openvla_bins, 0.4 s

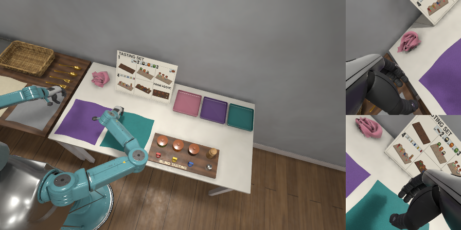R -347 15 1213, -10 45 89, 26 -85 46, 37, tips 15 21 124, 22 73 125, 4 73 125. L -718 -105 1225, -10 45 89, -33 82 -46, 41, tips 15 -19 124, 21 -74 125, 4 -75 125. Base. Camera 2051, 10 -45 -89

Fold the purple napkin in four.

74 90 151 127 129 130 103 128 128 128 128 128 128 128 128 128 142 123 146 128 125 119 107 128 128 128 128 128 128 128 128 128 128 128 128
